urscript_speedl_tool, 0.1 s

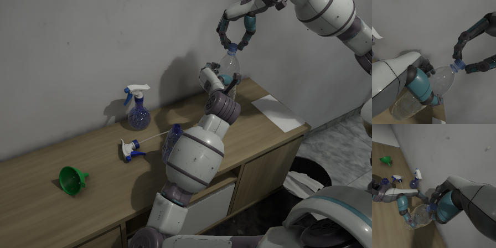R 200 544 999, 0 100 0, -96 0 29, 23, tips 22 36 153, 34 79 154, 8 79 153. L 193 662 998, 58 26 77, 80 0 -60, 75, tips 22 -8 153, 30 -104 154, 6 -103 154. Camera 889, 5 68 74, 100 -7 0

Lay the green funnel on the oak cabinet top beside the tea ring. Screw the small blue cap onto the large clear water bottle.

speedl(in_tool([0.006, 0.015, 0.005, 0.00, 0.00, 0.00]), a=5) # right
rq_move(237) # right
set_thumb([0.000, 0.000, 0.000]) # right
set_index([0.000, 0.000, 0.000]) # right
set_middle([0.000, 0.000, 0.000]) # right
speedl(in_tool([0.000, 0.000, -0.001, 0.00, 0.00, 0.00]), a=5) # left
rq_move(126) # left
set_thumb([0.000, 0.000, 0.000]) # left
set_index([0.000, 0.000, 0.000]) # left
set_middle([0.000, 0.000, 0.000]) # left
